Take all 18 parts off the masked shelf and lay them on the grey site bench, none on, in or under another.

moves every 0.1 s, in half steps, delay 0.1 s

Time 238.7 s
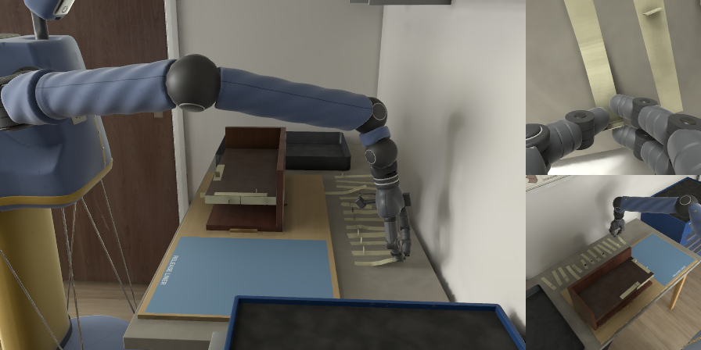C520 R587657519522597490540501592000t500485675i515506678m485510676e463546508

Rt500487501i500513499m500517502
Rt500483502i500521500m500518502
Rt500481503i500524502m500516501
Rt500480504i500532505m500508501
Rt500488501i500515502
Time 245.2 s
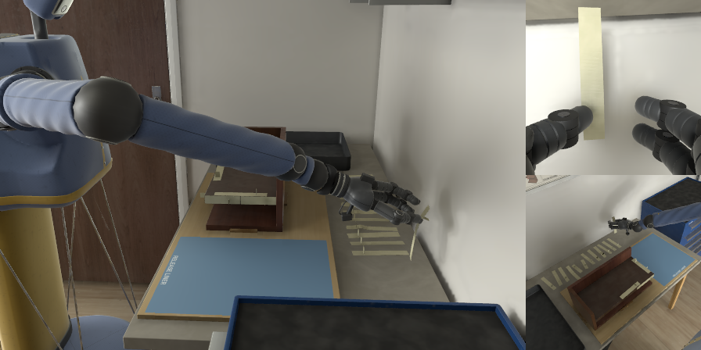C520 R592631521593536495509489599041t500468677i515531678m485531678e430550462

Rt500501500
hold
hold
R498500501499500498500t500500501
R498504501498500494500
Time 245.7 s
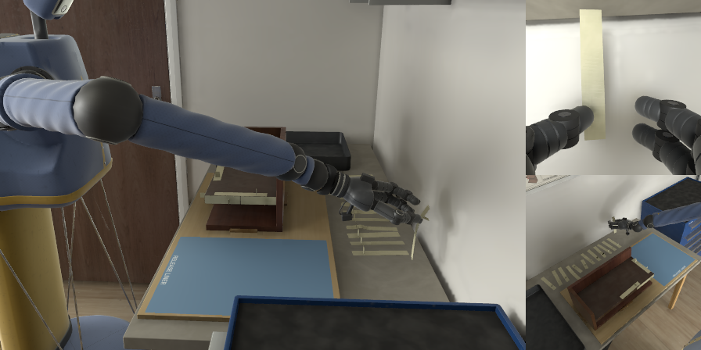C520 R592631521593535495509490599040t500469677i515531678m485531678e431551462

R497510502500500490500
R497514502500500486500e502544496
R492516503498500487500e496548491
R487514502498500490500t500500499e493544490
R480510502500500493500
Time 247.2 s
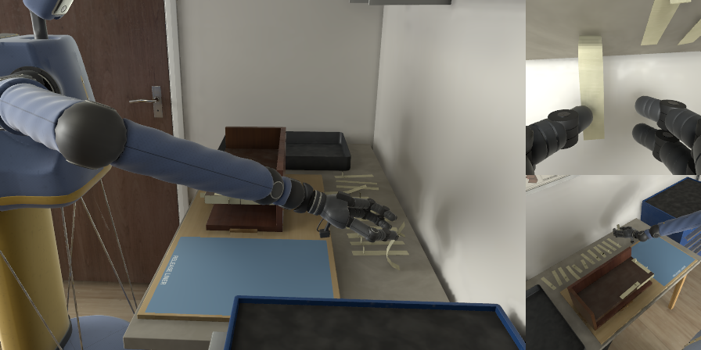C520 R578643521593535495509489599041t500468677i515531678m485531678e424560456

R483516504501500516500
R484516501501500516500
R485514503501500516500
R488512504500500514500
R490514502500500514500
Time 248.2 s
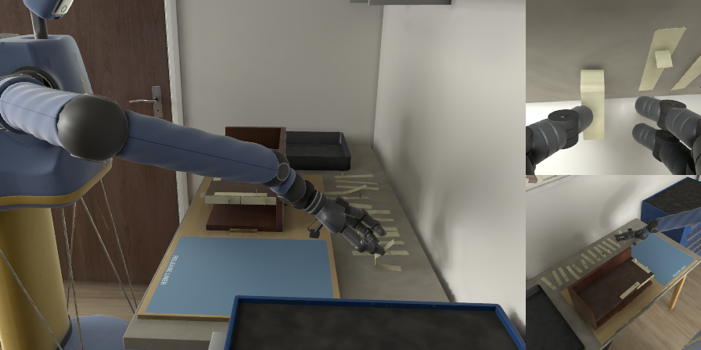C520 R572653522583556496511490599040t500468676i515531678m485531678e425557457

hold
Rt500499500
hold
hold
R498496501
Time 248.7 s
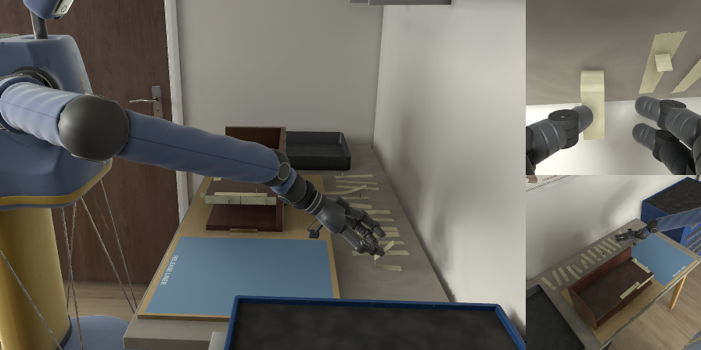C520 R572653522582557496511490599041t500468677i515531678m485531678e425557457

hold
hold
hold
hold
Rt500501500
hold
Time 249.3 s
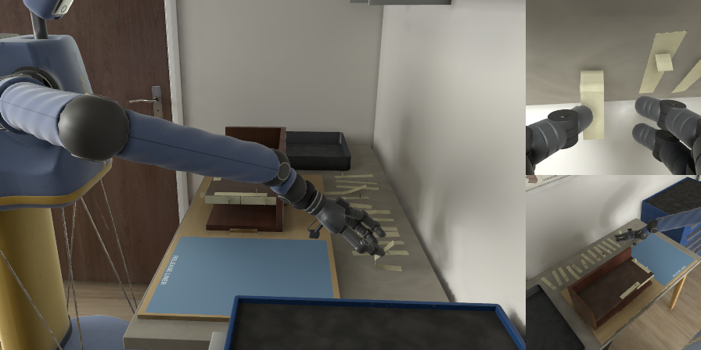C520 R572653522582557496511490599041t500468676i515531678m485531678e425557457

hold
R494496502
R490498502
R485500503
R481500504
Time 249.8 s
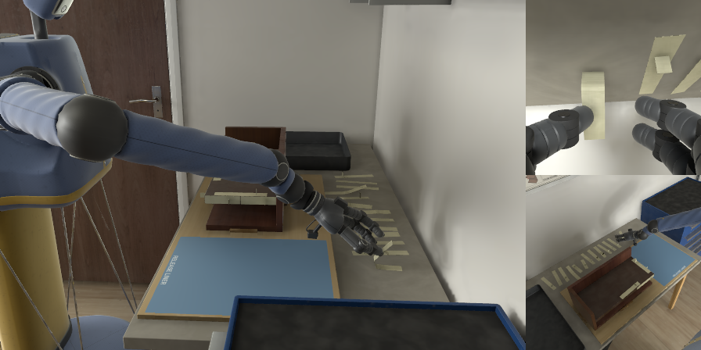C520 R571653522582557496511490599040t500469676i515531678m485531678e425557456

R479500505t500499500
R481500504
R482500503
R482500503t500499501
R481498504e495496496
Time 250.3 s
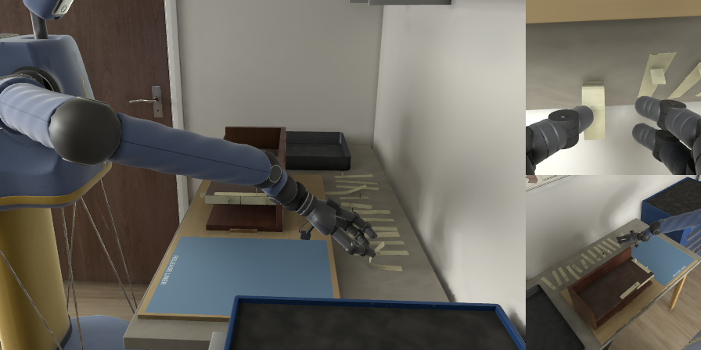C520 R566654522582557496511490599040t500468676i515531678m485531678e422558454

R480496502e491496494
R480496499
R476496497
R470490489t500499500
R465486481
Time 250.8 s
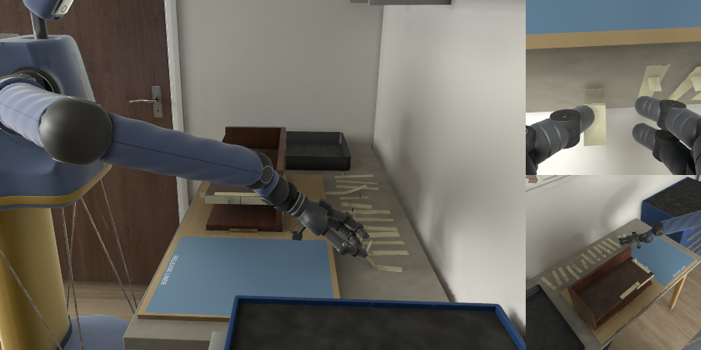C520 R560654522582557496511490599039t500470677i515531678m485531678e419557452

R460480481t500496500
R460474491
R467478501e479488488
R478484503t500499500e488490494
R490490502e495500496
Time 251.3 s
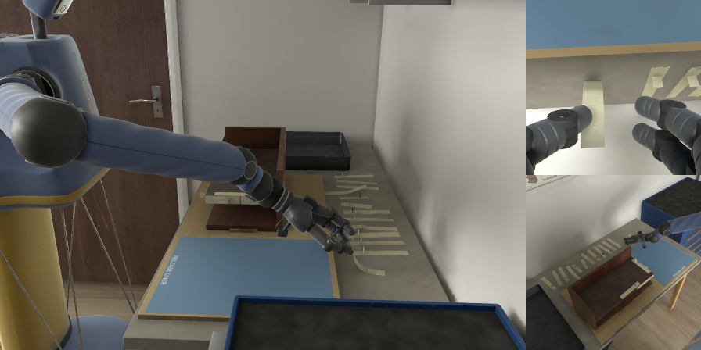C520 R551650519582557496511490599042t500467677i515531678m485531678e410556446

hold
hold
Rt500501500
hold
hold
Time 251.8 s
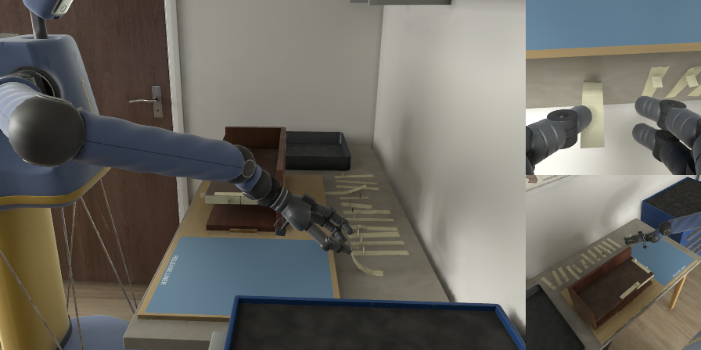C520 R550649519582557496511490599042t500467677i515531678m485531678e409555446

R498494504
Rt500501500
hold
hold
R502492503t500506500i500495500m500494500
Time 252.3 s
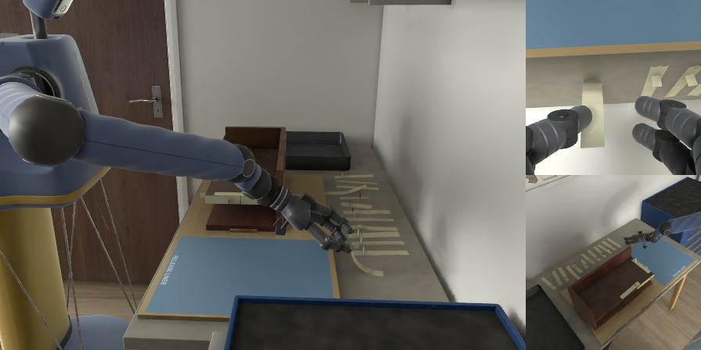C520 R550649519582557496511490599042t500467677i515531678m485531678e409555446

R507484503
R513474501498500501500
R519468499t500502499i500499500m500498499
R522464497497500500500t500507498i500495499m500494498
R525462497t500511496i500492498m500491497
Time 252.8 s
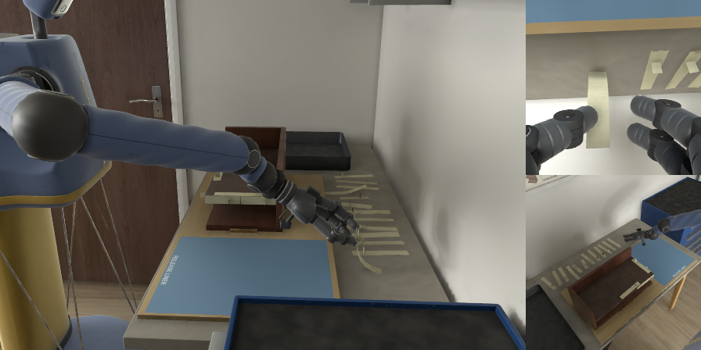C520 R554644519582557496511491599031t500473676i515526678m485525678e411553447

R530462498m500492498e512484511
R537464501498498501500t500496502i500501501m500503501e521482517
R546468502t500492504m500506502e525490519
R553470502t500490504e530492523
R554472501t500494502e532492524
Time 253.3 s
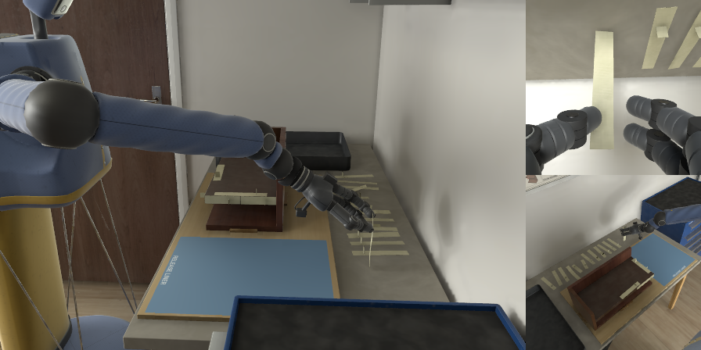C520 R566635518582557496510492599027t500474677i515523678m485523678e417548452

R554474504e533494526
R554480501e533498526
R554486504e538500530
R553494502t500500499e538506530
R550500502t500501499e534510528
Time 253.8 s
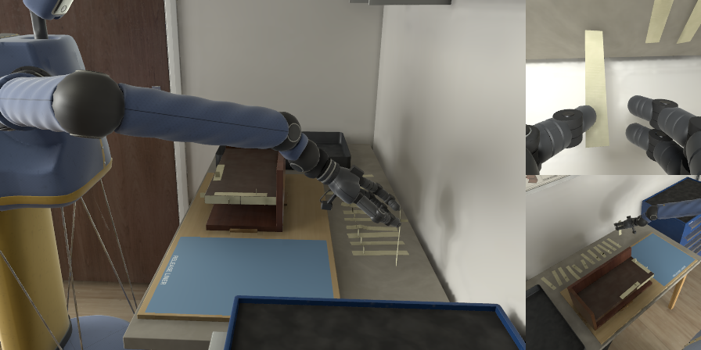C520 R582632518582558496510492599030t500471678i515524678m485524678e426547459

R547502501t500502499e534512528
R546502502t500502499e534514528
R534504503t500502499e525512522
R518506502t500502499
R498510501t500502500
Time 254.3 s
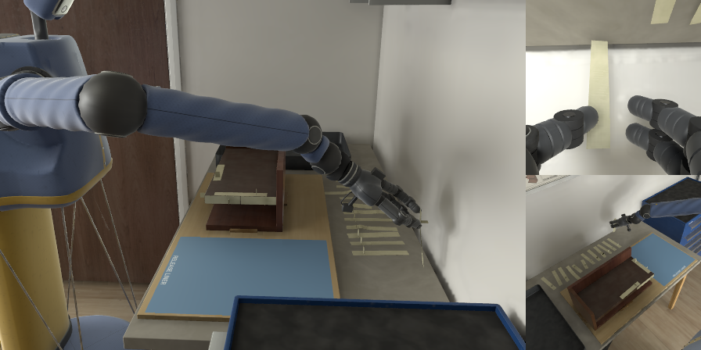C520 R592634518582557496510492599028t500474676i515524678m485524678e433548465

R485510503
R476512504
R473512504
R471512503
R471512503
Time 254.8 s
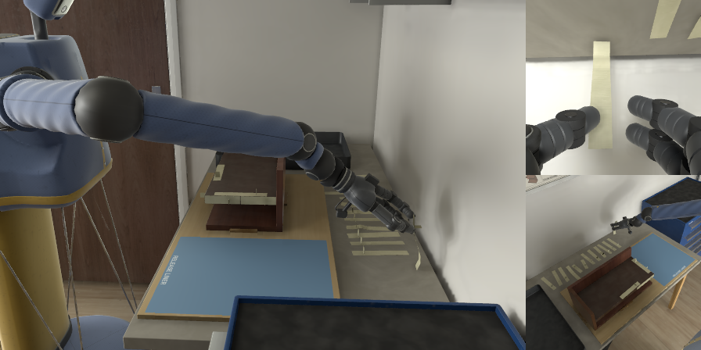C520 R587638518582557496510492599026t500475676i515524678m485524678e430551462

R472514505501500502500e491506491
R472516502502500503500e493502493
R472516502502500506500t500499500e493506493
R471520503502500506500e491512491
R472520502502500506500e493508493
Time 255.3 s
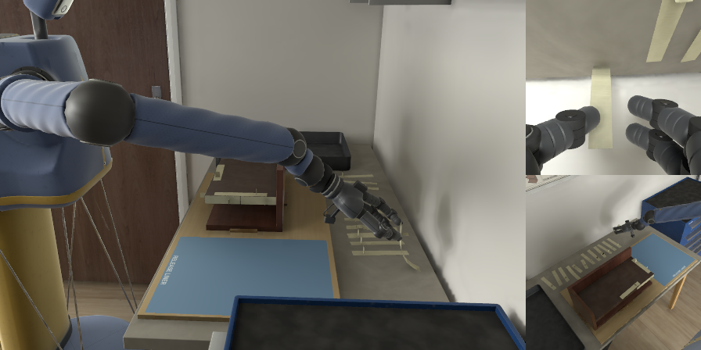C520 R580643519580560497511491599027t500475676i515524678m485524678e428551460

R472520502502500506500
R475520506505500507500
R475522503506500508500
R477522502503500508500
R477522502503500508500t500500501
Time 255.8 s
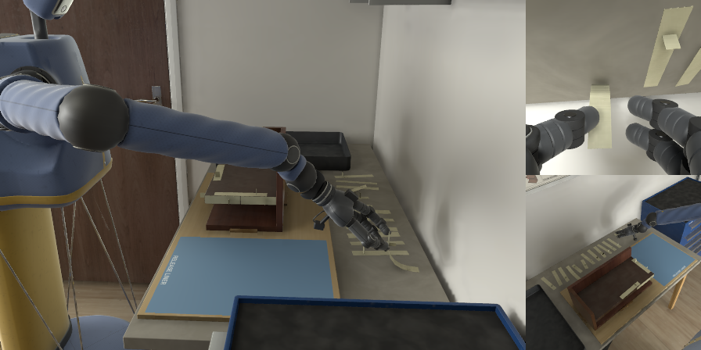C520 R573650519576565499511488599027t500474676i515524678m485524678e425553457

R478520503506500508500
R481518501506498508500
R484518501503498508500
R485516503503500508500
R486514505505500507500t500499500
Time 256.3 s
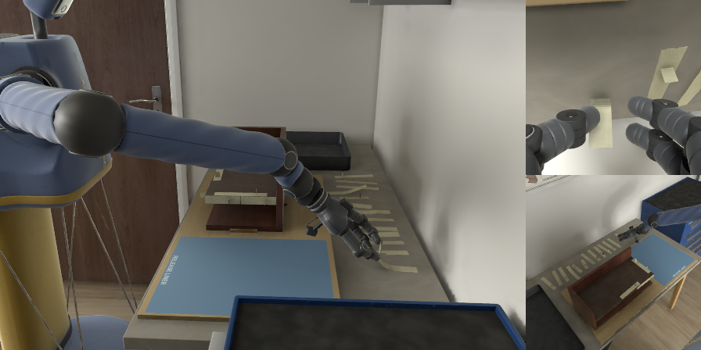C520 R568656519571570502512485598027t500475677i515524678m485524678e424555456

R488512501503500505500e500504500
R490510500503500505500e504504502
R491508501502498506500t500499499e504506502
R494506502e504508502
R496502501501500502500e504504502
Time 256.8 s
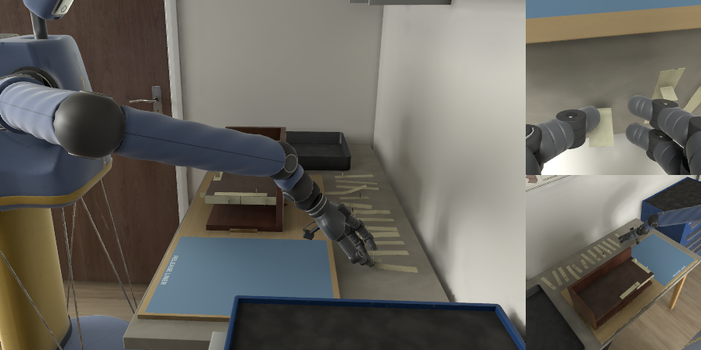C520 R566660519568573504512483598026t500475676i515524678m485524678e424555456

Rt500498500
R498496501t500498501
Rt500499501
hold
Rt500501500
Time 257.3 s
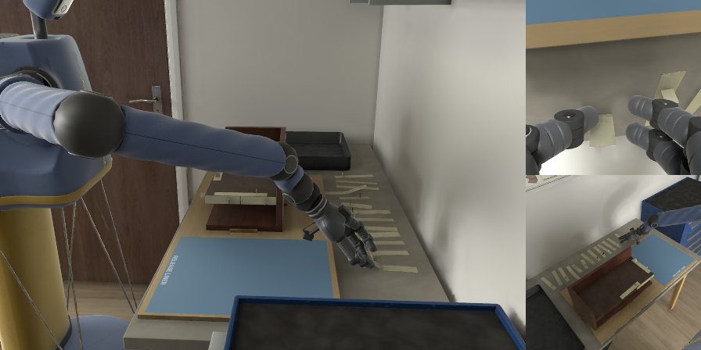C520 R566660519568573505512483598028t500473677i515524678m485524678e424555456

hold
hold
hold
hold
hold
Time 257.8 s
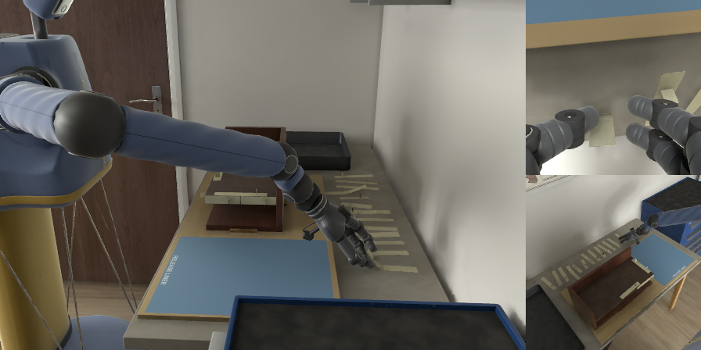C520 R566660519568573505512483598027t500474677i515524678m485524678e424555456

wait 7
Rt500492500i500509500m500509500
R496496501t500490500i500511500m500511500
R494496499m500509500
R493496497
R493496497
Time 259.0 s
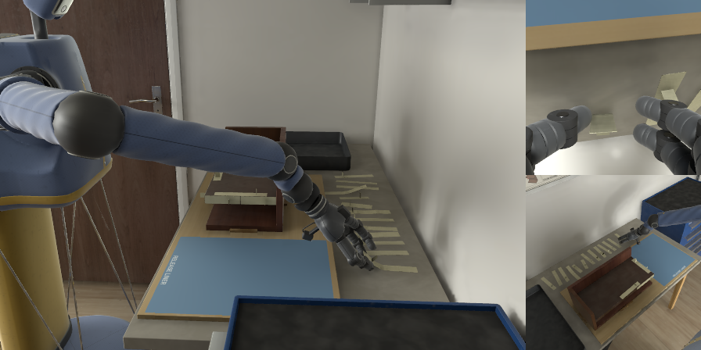C520 R565660519568573505512483598046t500465677i515533678m485534678e423555455

R493496497
R493496497
R493494497
R492492496
R492490496
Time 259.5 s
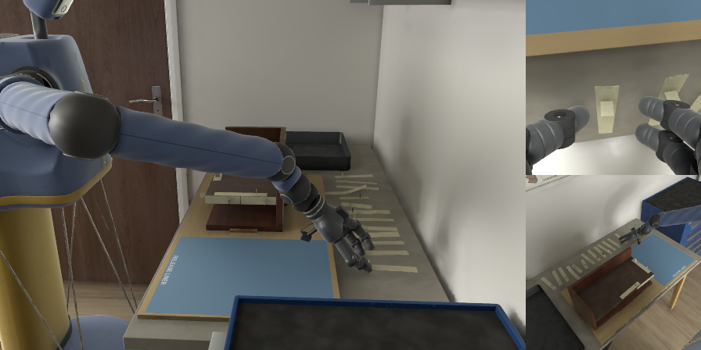C520 R564660517568573505512483598048t500464677i515534678m485534678e422555455

R492484499
R490478502
R488472504
R485466503
R482458503
